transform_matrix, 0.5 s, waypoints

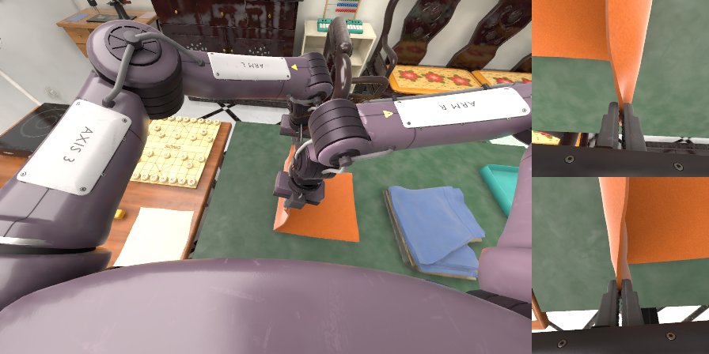R 332 -55 949, 2 13 -99, -15 -98 -14, 3. L 572 -88 948, 29 -5 -96, 15 99 -1, 4. Base. Head 2 58. Camera 126 1 1414, 53 2 -85, 4 -100 0
right matrix: 0.988 -0.153 0.023 0.332 -0.155 -0.979 0.135 -0.055 0.002 -0.137 -0.991 0.949; gripper: 0.003
left matrix: -0.947 0.149 0.286 0.572 0.140 0.989 -0.050 -0.088 -0.290 -0.007 -0.957 0.948; gripper: 0.004
base: 0.000 0.000 0.000
head: 0.037 1.004

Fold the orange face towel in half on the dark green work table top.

right matrix: 0.988 -0.152 0.022 0.330 -0.154 -0.981 0.119 -0.073 0.003 -0.121 -0.993 0.949; gripper: 0.005
left matrix: -0.946 0.149 0.287 0.569 0.140 0.989 -0.049 -0.105 -0.291 -0.007 -0.957 0.948
head: 0.038 1.004
